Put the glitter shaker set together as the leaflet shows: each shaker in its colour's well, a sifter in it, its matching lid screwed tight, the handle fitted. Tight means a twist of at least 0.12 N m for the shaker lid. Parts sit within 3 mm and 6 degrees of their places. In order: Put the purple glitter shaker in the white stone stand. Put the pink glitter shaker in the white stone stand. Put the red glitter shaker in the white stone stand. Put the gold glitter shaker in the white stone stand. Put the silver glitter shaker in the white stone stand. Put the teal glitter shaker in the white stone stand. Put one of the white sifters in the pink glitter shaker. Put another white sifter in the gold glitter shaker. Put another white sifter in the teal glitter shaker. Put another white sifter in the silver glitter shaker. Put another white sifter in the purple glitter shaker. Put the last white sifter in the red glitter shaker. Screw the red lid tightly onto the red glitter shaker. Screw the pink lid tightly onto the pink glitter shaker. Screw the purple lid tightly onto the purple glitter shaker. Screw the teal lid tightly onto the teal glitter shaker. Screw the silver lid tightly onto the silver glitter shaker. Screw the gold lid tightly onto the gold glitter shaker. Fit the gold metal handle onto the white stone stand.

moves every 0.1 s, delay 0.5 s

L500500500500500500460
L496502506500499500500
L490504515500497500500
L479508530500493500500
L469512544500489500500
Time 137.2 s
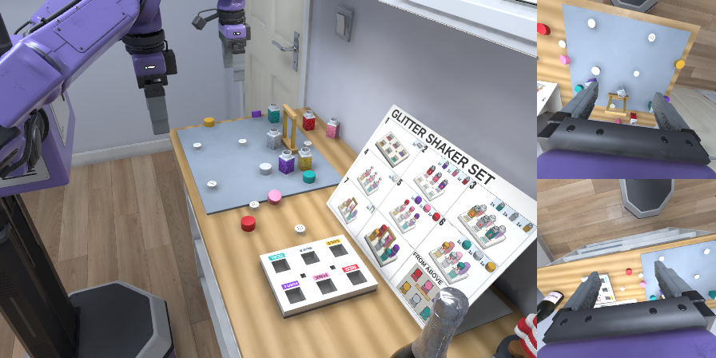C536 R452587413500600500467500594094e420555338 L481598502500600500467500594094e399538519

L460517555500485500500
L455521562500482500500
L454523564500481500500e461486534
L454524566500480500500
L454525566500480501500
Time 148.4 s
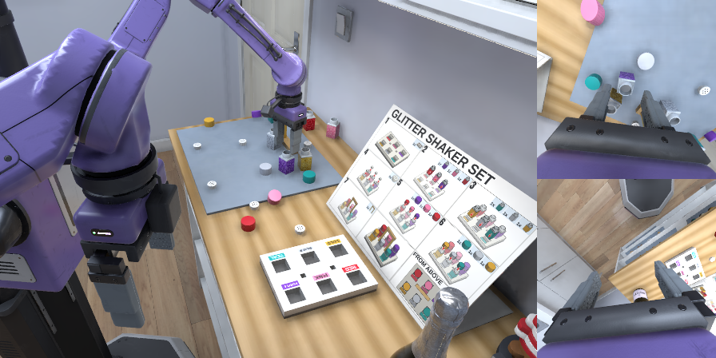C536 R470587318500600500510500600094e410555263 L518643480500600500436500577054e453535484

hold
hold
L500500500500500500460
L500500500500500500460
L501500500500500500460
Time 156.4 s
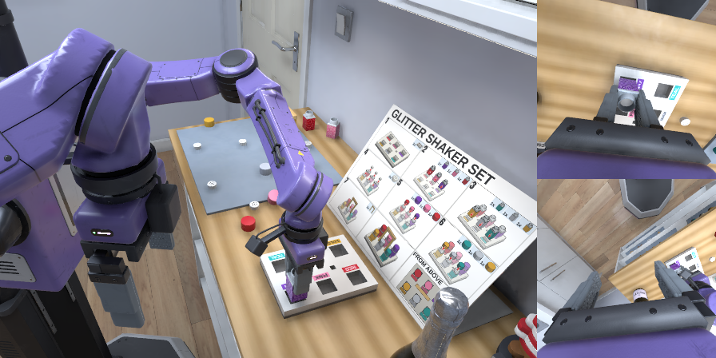C536 R470587318500600500510500600094e410555263 L518650367499600500468500595031e488578444

hold
L500499501
L500493501
L500491501
hold
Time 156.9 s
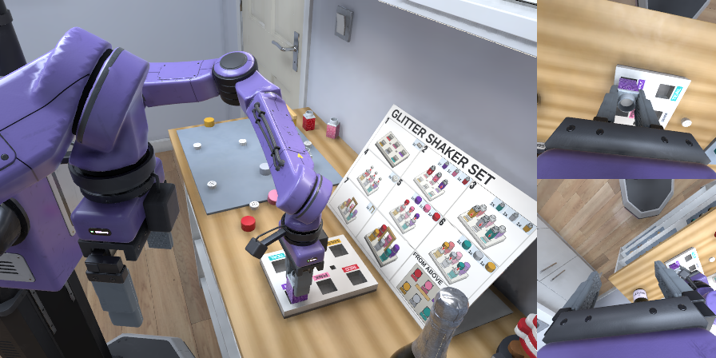C536 R470587318500600500510500600094e410555263 L518651367500600500468500595031e489579444

hold
hold
hold
hold
L499502500
L498503501
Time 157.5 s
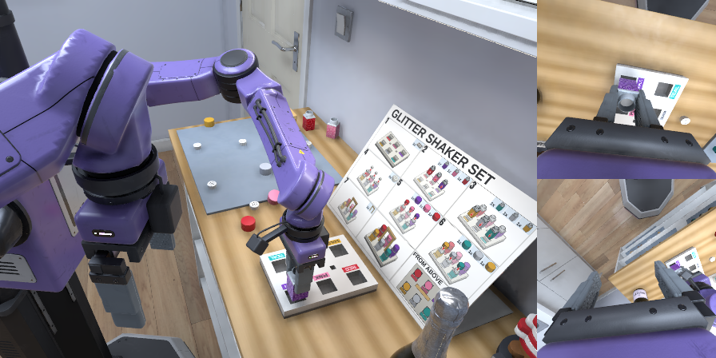C536 R470587318500600500510500600094e410555263 L518648367500600500468500595031e488577444

L498504501
L499504501
L500505500
L500506499
L500507499
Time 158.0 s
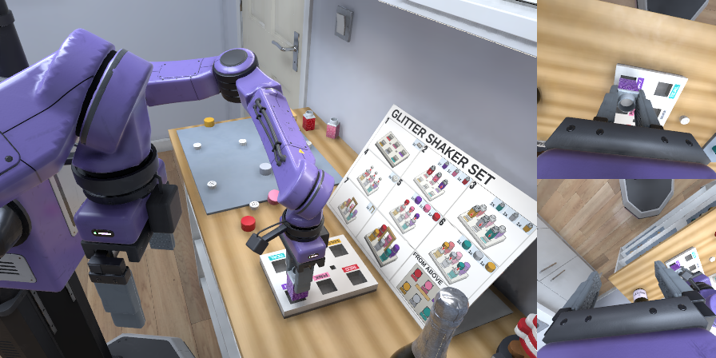C536 R470587318500600500510500600094e410555263 L518649367499600500468500595031e488577444

L500507499
L500506500
hold
hold
hold
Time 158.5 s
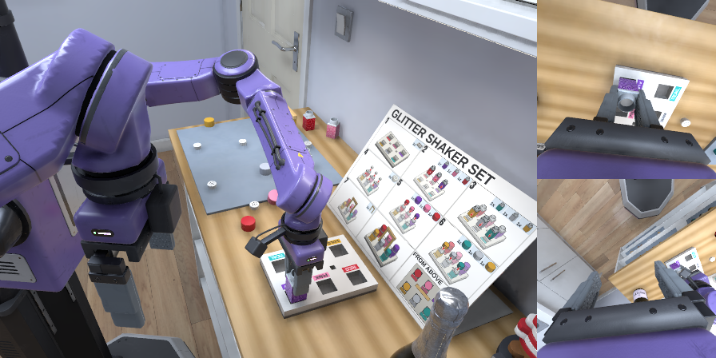C536 R470587318500600500510500600094e410555263 L518651367499600500468500595031e488578444

hold
L500502500
L500505500e501506501
L501506500
L501506500
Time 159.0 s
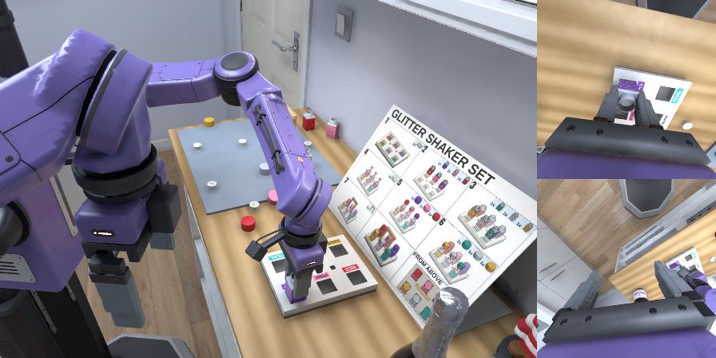C536 R470587318500600500510500600094e410555263 L518652367499600500468500595031e489579444

hold
L501502500
hold
hold
L501501500500500500515
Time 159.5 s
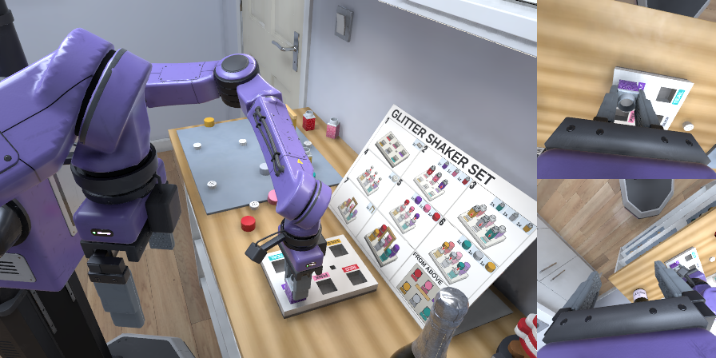C536 R470587318500600500510500600094e410555263 L518654367499600500468500595031e489580444

hold
hold
hold
L499493500
L498481499
L499468502500499499500
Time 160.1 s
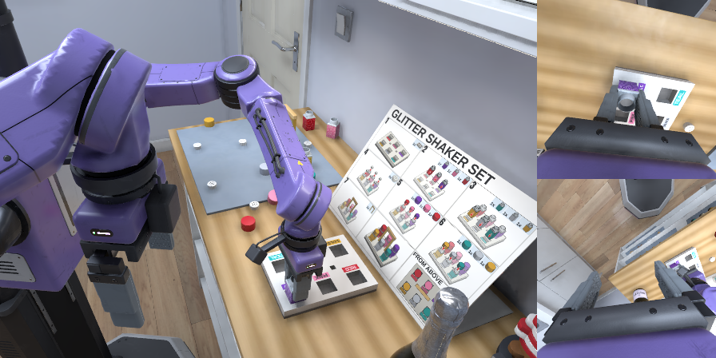C536 R470587318500600500510500600094e410555263 L518654367499600500468500595046e489581444

L502459506500498499500e497478508
L505460520500497498494e497479521
L509467538501496497500e496481535
L513477557502494496500e494483549
L517485572503492495500e491487558
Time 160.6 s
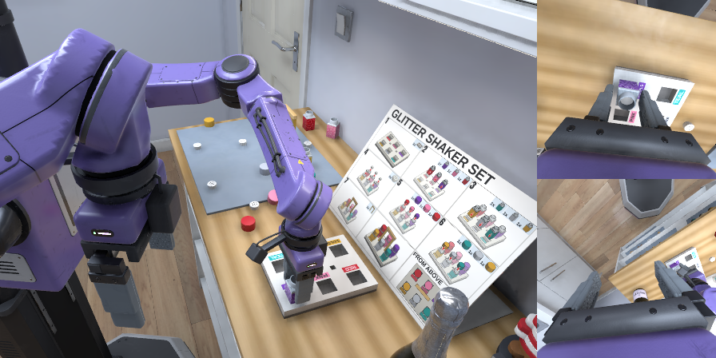C536 R470587318500600500510500600094e410555263 L518652367499600500468500595046e489578444

L520493581503491494500e487491563
L521499585503490494500e483495564
L521504587504490494500e480500562
L521506587504489494500e478504558
L520507588505489493500e475506555
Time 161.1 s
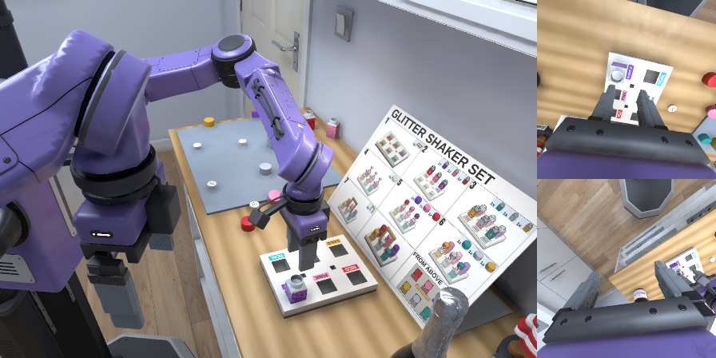C536 R470587318500600500510500600094e410555263 L521638379504600501463500593040e487570458

L518507589505489493500e472507552
L518507590506489493500e470509549
L519506590506489493500e470511544
L520505588506488493500e471511538
L520505587506488493500e472511533
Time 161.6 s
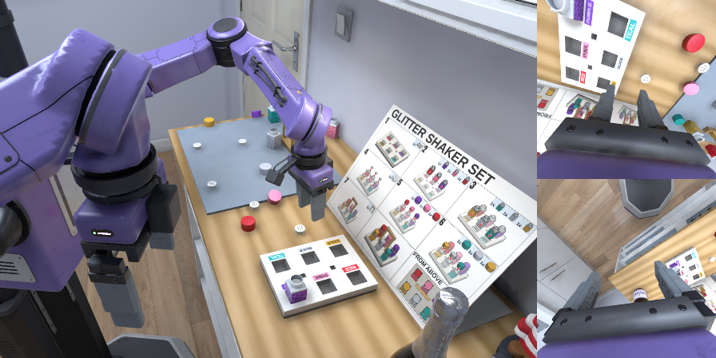C536 R470587318500600500510500600094e410555263 L529638412512599506451501587040e479570483

L519505586507488494500e473511529
L518505586507488494500e475511525
L517505586507489494500e476511522
L516505587507489494500e477512520
L515505588507489494500
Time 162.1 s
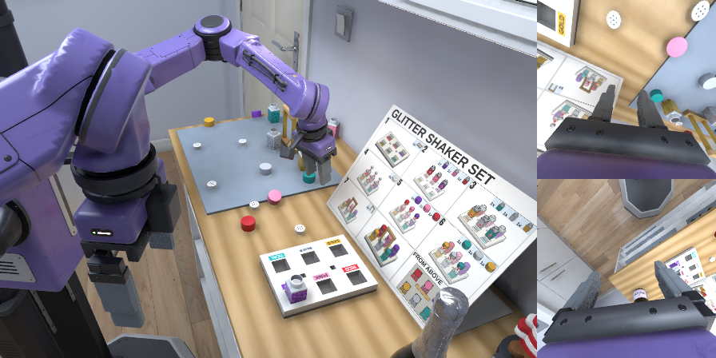C536 R470587318500600500510500600094e410555263 L537640446520597515438501579040e468574500

L515504587507489495500
L515503588507490495500
L516502588507490495500
L517502586506491496500e496509503
L518502580506492496500e503509499
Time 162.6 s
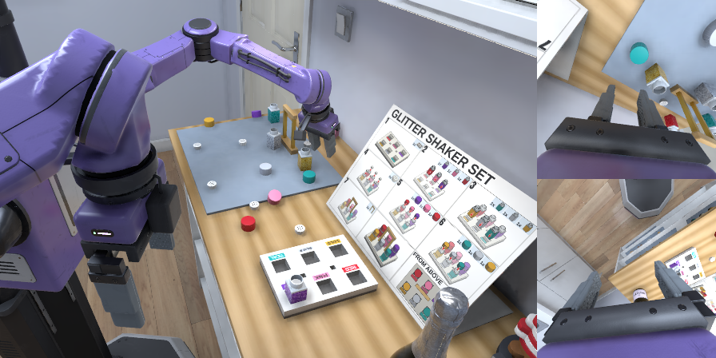C536 R470587318500600500510500600094e410555263 L544642480525593526427500568040e458579509

L516502568505493497500e507507496
L513501552504495497500
L509499534503497498500
L505499518
hold
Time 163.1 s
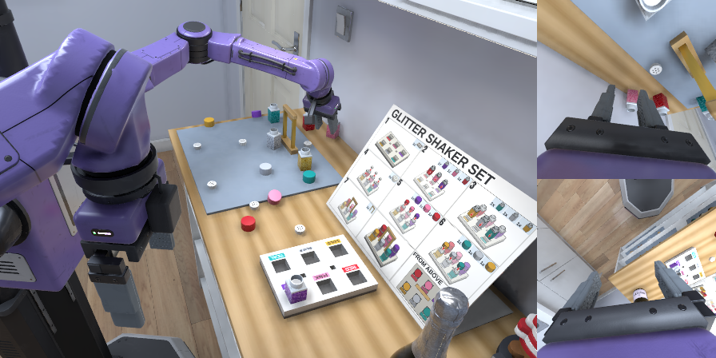C536 R470587318500600500510500600094e410555263 L551643514526589537418500557040e455582511

hold
hold
hold
L506506502500502500500
L511513505500504500500
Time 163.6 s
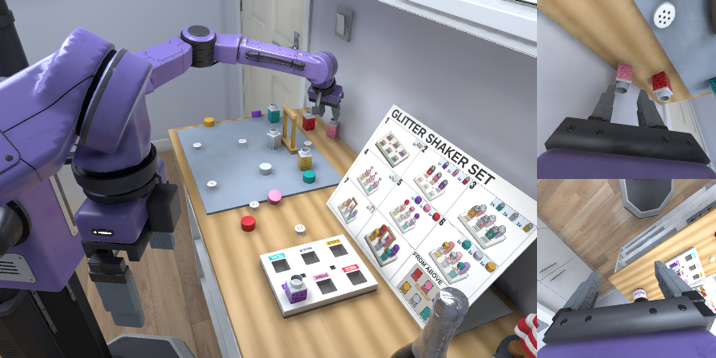C536 R470587318500600500510500600094e410555263 L555644531526587542415500553040e458582510

L511524505
L507532503
L502534502
L499530501
L498519500
L499510500
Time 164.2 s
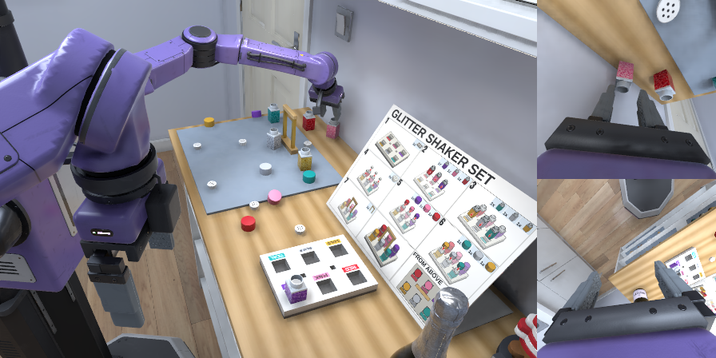C536 R470587318500600500510500600094e410555263 L557646532527587541416500555040e460583508

hold
L500501500500501500460
hold
hold
hold
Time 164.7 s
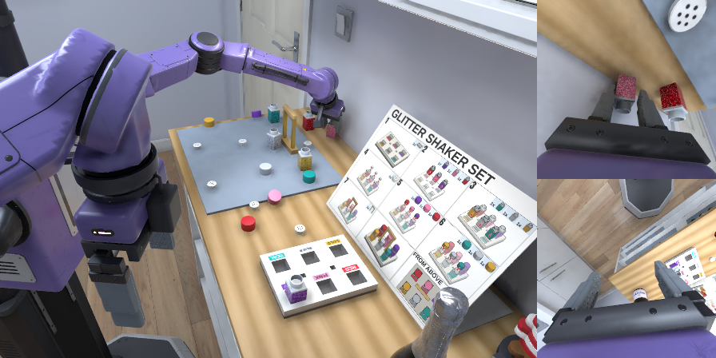C536 R470587318500600500510500600094e410555263 L558657533527587541417500556040e462586507

hold
hold
L500488498500502500500
L500475494500505500500
L498460483500511499500
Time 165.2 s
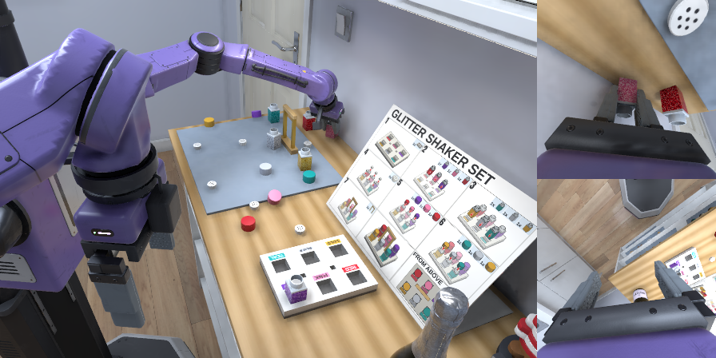C536 R470587318500600500510500600094e410555263 L558658533528587541417500556031e462586507

L497451469500516500500
L495449451500520500500e475491515
L494452436500524500500
L492459424500528500500
L491467417500531500500
L490475413500533500500
L490482411500535501500
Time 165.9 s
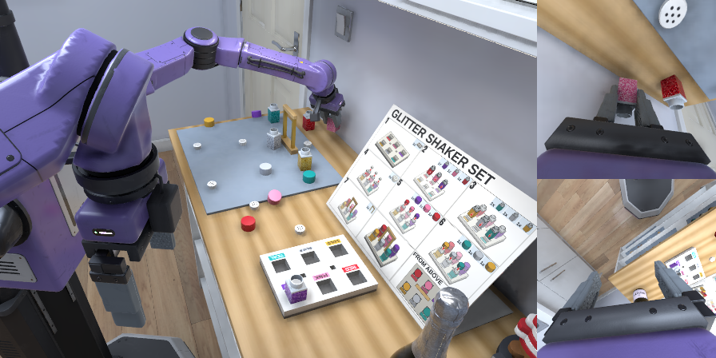C536 R470587318500600500510500600094e410555263 L558646527533587537425500566031e456582511

L490486409500536501500
L490488407500537501500e508496495
L488490405499538500500e510497494
L486493404499539500500e516497490
L484496404499540500500e518495488
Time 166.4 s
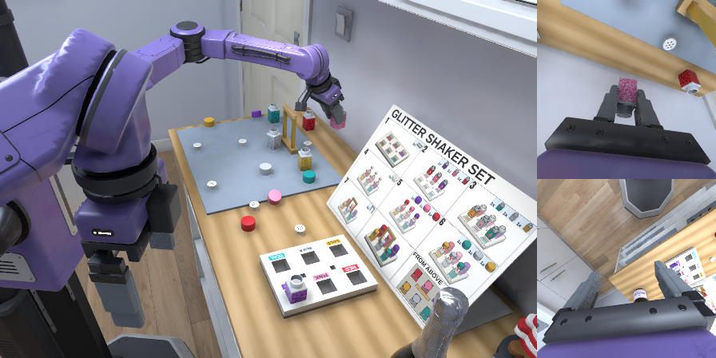C536 R470587318500600500510500600094e410555263 L554631497545586522455500590031e450580514

L482500405500540500500e522495485
L483504406499539500500e526495481
L485508407499539500500e531497476
L486510409499538500500e533497472
L485512411499537500500e535501468
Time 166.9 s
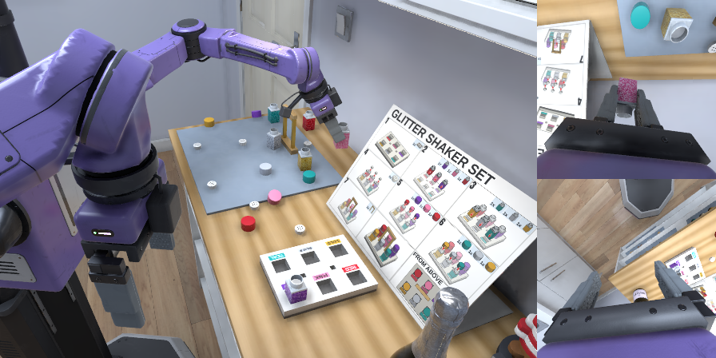C536 R470587318500600500510500600094e410555263 L549627461550587498504500600031e455578511

L484515411499536500500e536504464
L483518411499535500500e537507459
L482522411499533500500e537510454
L482525413499531500500e536514449
L483530421499527500500e531519451
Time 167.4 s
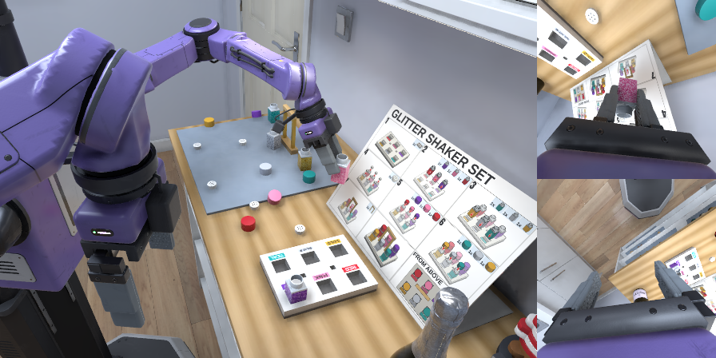C536 R470587318500600500510500600094e410555263 L543629425542587473554499584031e466576502

L485533431499524500500e526521453
L489534449499518500500e518522464
L493531467499513499500
L496521483
L498512492
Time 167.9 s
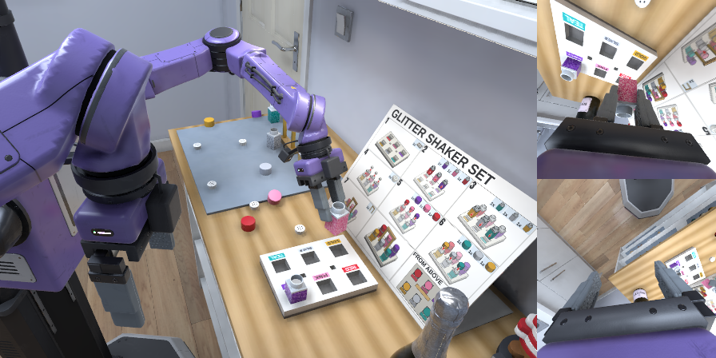C536 R470587318500600500510500600094e410555263 L536637391526587458586500552031e481580484

hold
L499501499
hold
hold
L499502501500500501500
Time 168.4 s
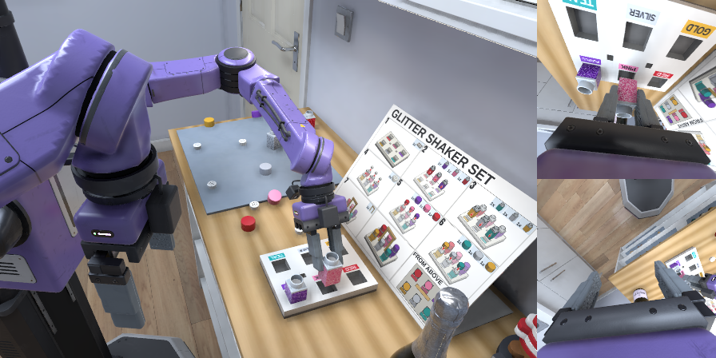C536 R470587318500600500510500600094e410555263 L533648375517587453595500533031e485587474

L499504501501501501500
L499506501
L500505500
L500504500
L500504501
L500505501
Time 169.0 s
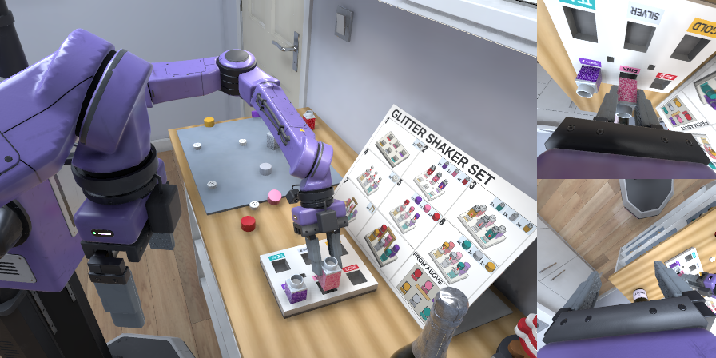C536 R470587318500600500510500600094e410555263 L533649374516587453595500532031e486587474

L499506501
L499507501
L499507501
hold
L499503501
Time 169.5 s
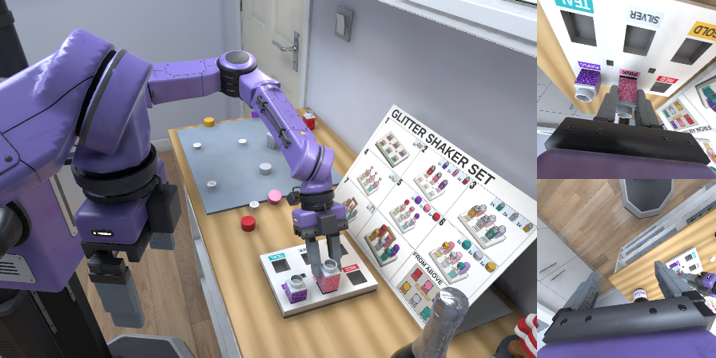C536 R470587318500600500510500600094e410555263 L532651375515587453595500531031e486588473

hold
hold
hold
L500502501
L500505501
